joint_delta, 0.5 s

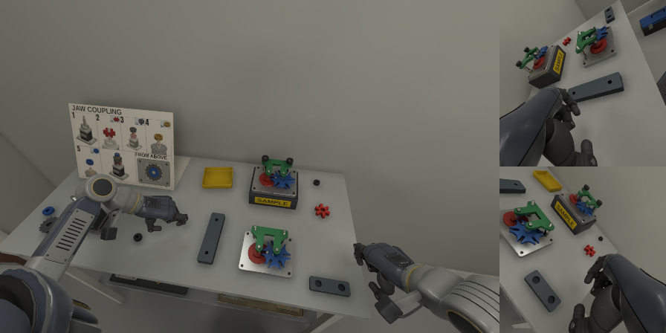R joints 103 70 -116 137 43 -54 24, 322 -227 143, 0 0 -100, 94 34 0, 21, tips 16 21 107, 17 72 108, 6 44 74, -10 40 66, -21 39 60. L joints 89 46 -83 93 81 -82 -68, 395 308 77, 0 -1 -100, -40 91 -1, 26, tips 16 -18 106, 16 -75 107, 6 -43 74, -10 -40 66, -22 -39 60. Torso joints 682. Base. Camera 111 13 684, 69 11 -72, 16 -99 0

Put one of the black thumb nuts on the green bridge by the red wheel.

R499499500498500500500501t500500501i500500500m500500500r500500500l500500500 L668414513510359577652500t500500500i500501500m501500500r500500500l500500500
